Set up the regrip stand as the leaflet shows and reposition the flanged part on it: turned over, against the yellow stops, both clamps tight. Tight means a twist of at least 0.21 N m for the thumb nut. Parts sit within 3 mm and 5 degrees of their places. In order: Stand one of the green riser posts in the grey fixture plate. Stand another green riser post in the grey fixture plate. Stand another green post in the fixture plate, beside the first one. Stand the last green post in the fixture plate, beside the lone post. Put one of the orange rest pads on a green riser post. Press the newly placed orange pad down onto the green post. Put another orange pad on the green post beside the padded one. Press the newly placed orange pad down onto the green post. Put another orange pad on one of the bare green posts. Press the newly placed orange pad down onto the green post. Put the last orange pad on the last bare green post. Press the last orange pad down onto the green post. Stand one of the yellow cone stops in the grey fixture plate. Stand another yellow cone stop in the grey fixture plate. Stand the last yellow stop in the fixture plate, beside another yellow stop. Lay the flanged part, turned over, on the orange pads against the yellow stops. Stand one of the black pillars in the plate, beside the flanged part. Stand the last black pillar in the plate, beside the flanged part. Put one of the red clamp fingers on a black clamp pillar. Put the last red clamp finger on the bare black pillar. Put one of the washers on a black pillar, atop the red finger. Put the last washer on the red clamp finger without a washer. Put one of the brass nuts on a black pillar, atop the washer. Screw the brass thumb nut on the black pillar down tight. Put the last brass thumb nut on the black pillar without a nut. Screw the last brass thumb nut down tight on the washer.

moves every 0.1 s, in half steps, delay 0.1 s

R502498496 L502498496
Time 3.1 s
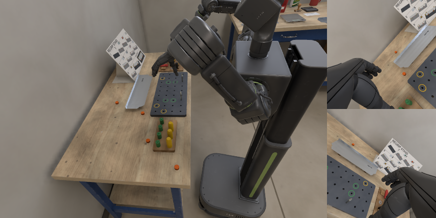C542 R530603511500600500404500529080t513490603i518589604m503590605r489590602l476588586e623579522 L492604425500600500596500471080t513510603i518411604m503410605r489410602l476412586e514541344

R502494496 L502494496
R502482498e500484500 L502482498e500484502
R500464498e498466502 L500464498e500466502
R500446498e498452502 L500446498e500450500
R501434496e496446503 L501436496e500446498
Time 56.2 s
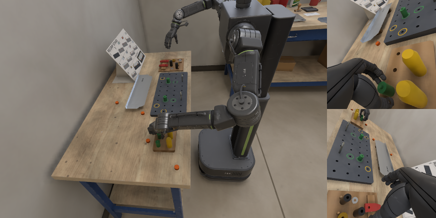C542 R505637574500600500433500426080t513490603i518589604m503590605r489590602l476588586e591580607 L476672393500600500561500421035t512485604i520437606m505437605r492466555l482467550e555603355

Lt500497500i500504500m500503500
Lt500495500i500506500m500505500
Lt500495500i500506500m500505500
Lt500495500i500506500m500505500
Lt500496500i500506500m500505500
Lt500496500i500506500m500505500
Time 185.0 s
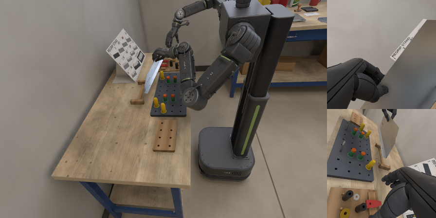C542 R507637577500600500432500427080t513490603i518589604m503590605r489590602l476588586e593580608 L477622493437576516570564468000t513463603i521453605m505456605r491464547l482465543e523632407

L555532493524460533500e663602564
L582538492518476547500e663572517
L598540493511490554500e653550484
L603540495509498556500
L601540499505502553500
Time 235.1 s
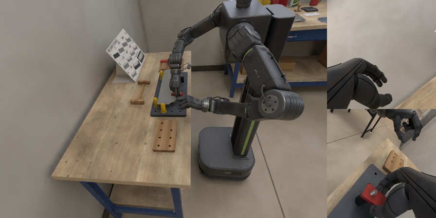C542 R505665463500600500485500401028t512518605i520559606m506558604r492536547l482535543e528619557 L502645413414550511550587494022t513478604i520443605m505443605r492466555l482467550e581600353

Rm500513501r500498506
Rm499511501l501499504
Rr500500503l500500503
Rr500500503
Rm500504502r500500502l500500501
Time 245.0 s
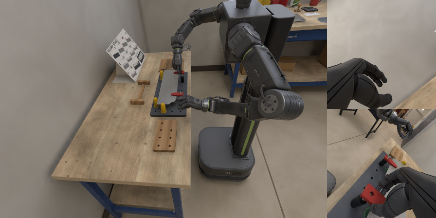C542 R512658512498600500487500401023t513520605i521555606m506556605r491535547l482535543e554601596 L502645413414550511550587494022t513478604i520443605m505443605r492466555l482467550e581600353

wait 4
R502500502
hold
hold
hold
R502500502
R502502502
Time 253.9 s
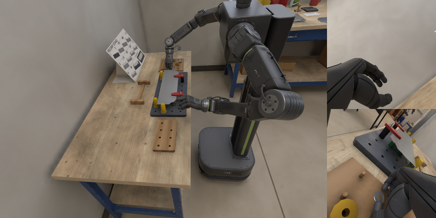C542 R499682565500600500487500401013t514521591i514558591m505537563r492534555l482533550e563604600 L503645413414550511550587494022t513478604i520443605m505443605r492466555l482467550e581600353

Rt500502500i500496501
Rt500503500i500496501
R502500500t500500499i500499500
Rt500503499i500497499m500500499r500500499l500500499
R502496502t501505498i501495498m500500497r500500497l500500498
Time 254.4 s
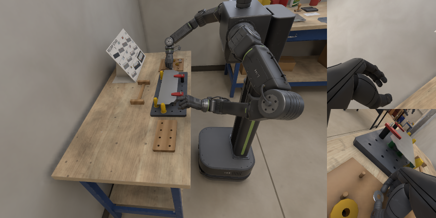C542 R499682565500600500487500401009t514523591i515553592m505537563r492534555l482533550e563604600 L503645413414550511550587494022t513478604i520443605m505443605r492466555l482467550e581600353

R502472500l501500498
R503446494t501505498i501494498m500500497l501500498
R504426482t500505498m500500497r500500498l501500498
R505422464r500500498
R509430433m500500497r500500498l500500498e501472508
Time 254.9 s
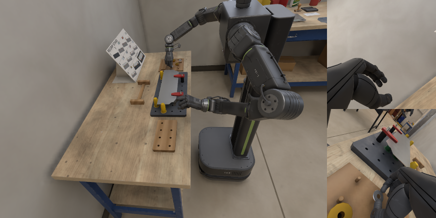C542 R499676565499600500487500401009t515523591i515553592m505537559r492534552l483533547e565601601 L502645413414550511550587494022t513478604i520443605m505443605r492466555l482467550e581600353

R511444401500502500500e492478503
R514458377m500500497r500500498l500500498
R516470363498504500500
R517476357498504500500
R517480353498504500500m500501498r500501498l500501499
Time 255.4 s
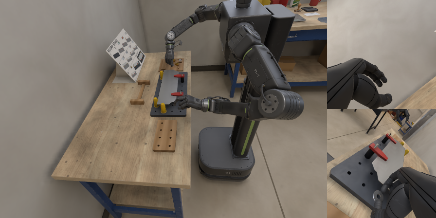C542 R500665546499600501486501401009t514523591i515553592m505537554r492534549l482533545e563597602 L502645413414550511550587494022t513478604i520443605m505443605r492466555l482467550e581600353

R517480353e438516466
R517482353498504500500e429514458
R517480353
R517480355498504500500
R517480355r499501499l500501499
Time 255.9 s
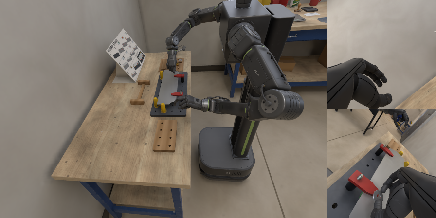C542 R503661515500600501483501401009t514523591i515553592m505538553r492534548l482534544e550600594 L502645413414550511550587494022t513478604i520443605m505443605r492466555l482467550e581600353

R517482355498504502500
R517482353
R517480353500504502500
R517480355500504500500
R518486359500504500500e436522387
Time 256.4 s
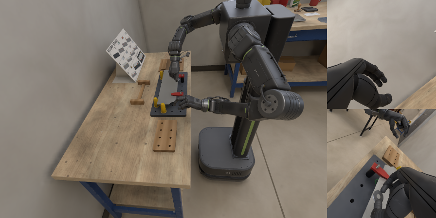C542 R506657485500600501481500402009t514523591i515553592m505538553r491535547l482535543e534606578 L502645413414550511550587494022t513478604i520443605m505443605r492466555l482467550e581600353

R515510385e456526402
R513534417498502502500e477530426
R508536457
R504522482
hold
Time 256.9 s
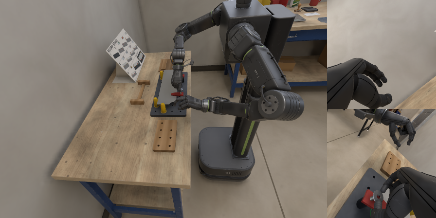C542 R509660463500600501479501402009t514523591i515553592m505538553r491535547l482535543e525611559 L502645413414550511550587494022t513478604i520443605m505443605r492466555l482467550e581600353

Rt500503498i501495498m500500501
Ri501496498m500500502r500500502l500499501
Rt500502499m500499503l500499502
R500502502498500500500m500499503r500500503
R499506504496502498500l501500502
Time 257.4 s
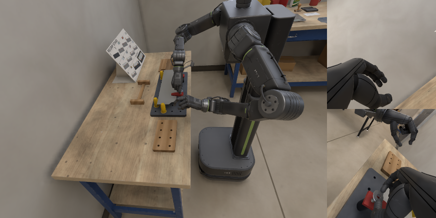C542 R509661462500600500479500402009t515523591i515553592m505537554r491535548l482534544e525612559 L502645413414550511550587494022t513478604i520443605m505443605r492466555l482467550e581600353

R497506506
hold
R502502502498500500500
hold
hold
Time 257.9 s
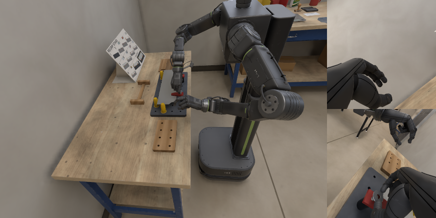C542 R508662463501600498478499402009t515523591i515553592m505537556r491535550l482534546e526613559 L502645413414550511550587494022t513478604i520443605m505443605r492466555l482467550e581600353

hold
R502498502
R502500502
R502502502
R502504502
R502508502
R502512502
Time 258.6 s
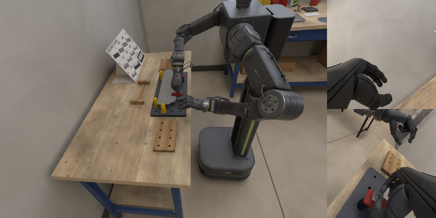C542 R508663463501600498478498402009t515523591i515553592m505537556r491535550l482534546e526613559 L502645413414550511550587494022t513478604i520443605m505443605r492466555l482467550e581600353

R502516502
R502518500
hold
R502506500
hold
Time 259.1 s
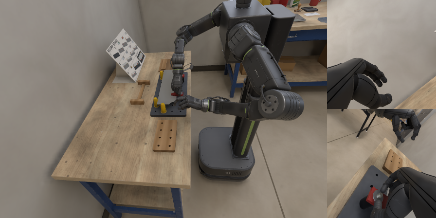C542 R508666463501600498478498402009t515523591i515553592m505537556r491535550l482534546e527615559 L502645413414550511550587494022t513478604i520443605m505443605r492466555l482467550e581600353

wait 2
Rt499501499i500498499
Rt501500500i500499500
Rt500499500i500501500
Rt500498500i500502500
Rt499497500i500503500
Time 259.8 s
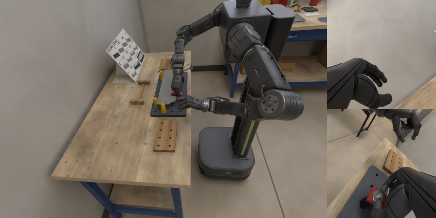C542 R508666463501600498478498402009t515523591i515553592m505537556r491535550l482534546e527615559 L502645413414550511550587494022t513478604i520443605m505443605r492466555l482467550e581600353

Rt499493500i499509500m500500503r500500502l500500501
Rt499495500m500500504l500500502
Rt499497499m500500504
Rm500500503r500500502
Rm500500502l500500501
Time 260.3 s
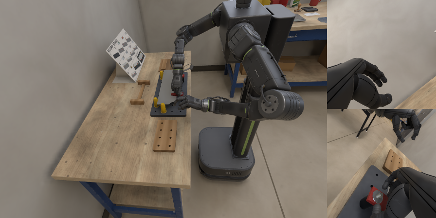C542 R508666463501600498478498402020t514516591i514562592m505537560r491535552l482534547e527615559 L502645413414550511550587494022t513478604i520443605m505443605r492466555l482467550e581600353

Rl500500501
Rm500500501r500500501
R503480504l500500501
R503448506
R504432529500508500500r500499501
R507438568500524500500l500499500
R511462604500540500500
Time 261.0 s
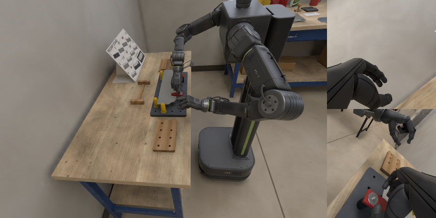C542 R508660464501600498477498403020t513516590i514563592m505536562r491535554l482534549e526612561 L502645413414550511550587494022t513478604i520443605m505443605r492466555l482467550e581600353

R512486627500550500500r500499501l501499500
R512504637502554498500l501500501
R514512641502554498500
R514516641502554498500l500500501e602486600
R514516641502554500500e607478593
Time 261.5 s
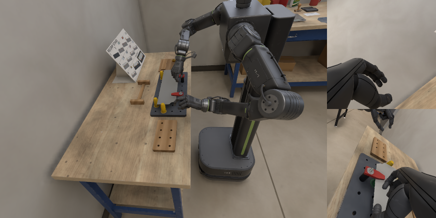C542 R510656488500600498448498415020t513516590i514563592m505536562r492533556l482533550e540611581 L503645413414550511550587494022t513478604i520443605m505443605r492466555l482467550e581599353

R514516641502556500500e610472585
R514516641502556500500
R514516641502556498500
R514518641502554498500
R512516641502554500500
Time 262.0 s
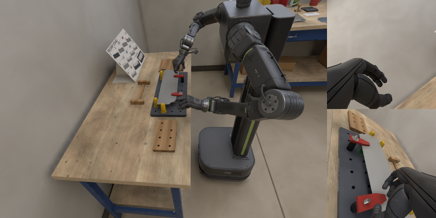C542 R512659513500600498421499438020t513516590i514563592m505536562r491533556l482533550e562606599 L503645413414550511550587494022t513478604i520443605m505443605r492466555l482467550e581600353

R512516641502554500500
R512514641502554500500
R514516639502554500500
R514514639502554500500
R514516639502556498500
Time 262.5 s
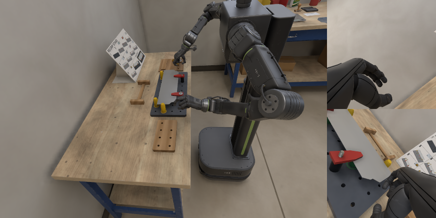C542 R514663545500600499403499476020t513516590i514563592m505536562r491533556l482533550e582595607 L503645413414550511550587494022t513478604i520443605m505443605r492466555l482467550e581600353

R512514639502556498500
R512514641502554500500
R512514641502554500500
R512514639502554500500
R512522625502552500500
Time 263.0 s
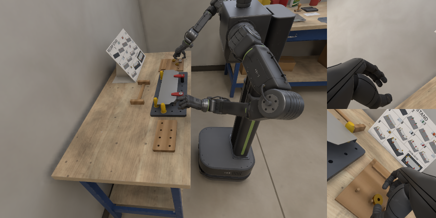C542 R516666574500600499401500515020t513516590i514563592m505536562r491533556l482533550e593585608 L503645413414550511550587494022t513478604i520443605m505443605r492466555l482467550e581600353

R509532600502548500500
R507536569502538500500
R503524537502524500500
hold
R501502504
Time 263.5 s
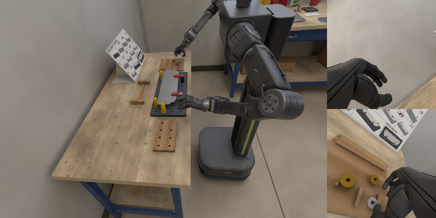C542 R518672593500600500410500544020t513516590i514563592m505536562r491533556l482533550e595583608 L503645413414550511550587494022t513478604i520443605m505443605r492466555l482467550e581600353

hold
hold
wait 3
R501498496
hold
hold
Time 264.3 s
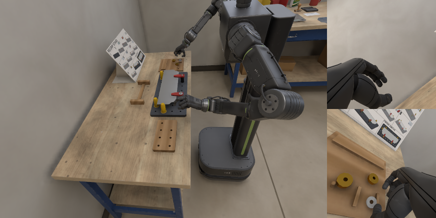C542 R518672594500600500411500546020t513516590i514563592m505536562r491533556l482533550e594584608 L503645413414550511550587494022t513478604i520443605m505443605r492466555l482467550e581600353

hold
hold
R502502500506494497500
R502504500513486496500
R500506502521478493500
R500508502525474491500
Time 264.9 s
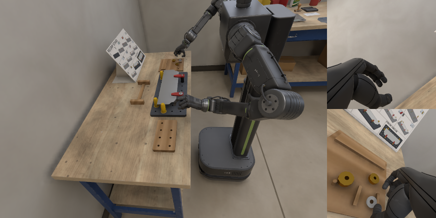C542 R518673594501600504409499542020t513516590i514563592m505536562r491533556l482533550e594584608 L503645413414550511550587494022t513478604i520443605m505443605r492466555l482467550e581600353

R502508502530470490500
R502510500530470490500
R502514500527472491500
R502522500523474493500
R502534502
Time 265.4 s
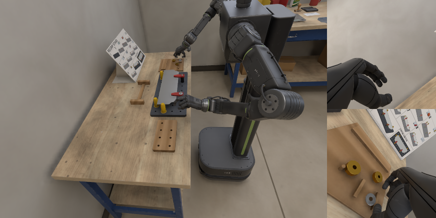C542 R518675595505597524403499523020t513516590i514563592m505536562r491533556l482533550e592587608 L503645413414550511550587494022t513478604i520443605m505443605r492466555l482467550e581600353

R502542500508490497500
R502534498
hold
hold
hold
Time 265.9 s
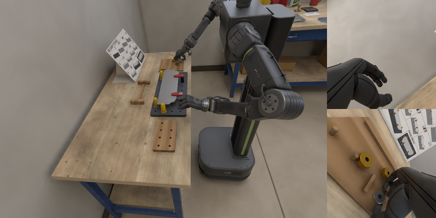C542 R518681595505595530401500517020t513516590i514562592m505536562r491533556l482533550e590591608 L503645413414550511550587494022t513478604i520443605m505443605r492466555l482467550e581600353

hold
R500500500t501505500i500495500
hold
Ri501495500
Ri501495500
Rt500501500i500495500
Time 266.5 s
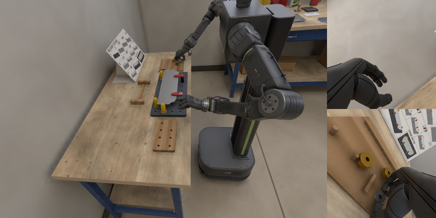C542 R518681595505595530401500517014t514521590i514558592m505536562r491533556l482533550e590592608 L503645413414550511550587494022t513478604i520443605m505443605r492466555l482467550e581600353

Rt500502500i500495500
Rt500503500i500500499
Rt500501499i500498498r500500499
Rt500503498i501495497m500500498r500500498l500500498
Rt500503498m500500497r500500497l501500498
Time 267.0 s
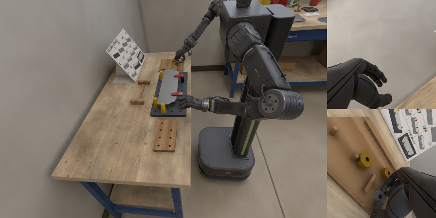C542 R518681595505595530401500517010t514522591i515554591m505536562r491533556l482533550e590592608 L503645413414550511550587494022t513478604i520443605m505443605r492466555l482467550e581600353

R502486498t501504499i501495499
R501460494t501504498m500500497r500500498l501500498
R501444476498492500500r500500498
R501442448494474497500m500500497r500500498l500500498
R500452419493456495500r500500498l500500498
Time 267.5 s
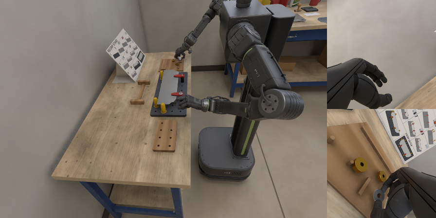C542 R518676593505595529401500515009t515523591i515553591m505537558r492533552l482533547e591589608 L503645413414550511550587494022t513478604i520443605m505443605r492466555l482467550e581600353

R499462399489444493500
R499468387489438493500t499504498m500500498r500500498l500501498
R498470379487434492500
R498470377487434492500
R498470377487434492500t500504497m500501498r500501499l500501499
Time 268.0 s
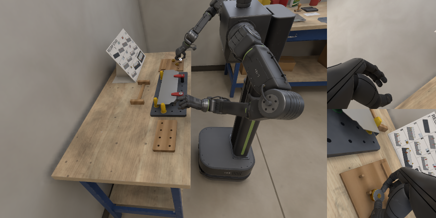C542 R517668572499597524403505475008t514523591i515553591m505537555r492533549l482534544e592587608 L503645413414550511550587494022t513478604i520443605m505443605r492466555l482467550e581600353

R498470375487434492500e462522497
R496472374487432492500e450524496
R496470374485432492500
R496470374485432490500t501504497r500501499l500500499
R498470375487434490500
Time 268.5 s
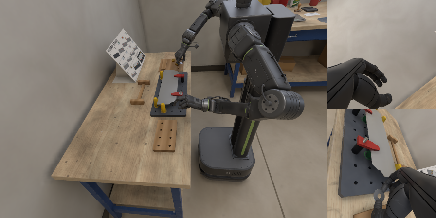C542 R516662546496599514426506433009t514523591i515553591m505538553r492534548l482535544e584591607 L503645413414550511550587494022t513478604i520443605m505443605r492466555l482467550e581600353

R496470374487434492500
R498472377487434492500
R498474379485434492500i500496499r500501499
R498490393487442492500
R498518419491458495500
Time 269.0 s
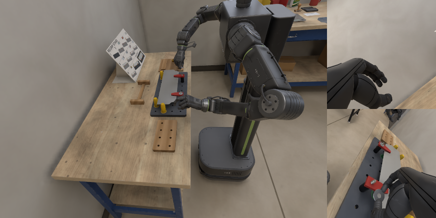C542 R515657521498600504464503407009t515523591i515553591m505538553r492535547l482535543e567599602 L502645413414550511550587494022t513478604i520443605m505443605r492466555l482467550e582600353

R501532450494474497500
R503528476
hold
hold
hold
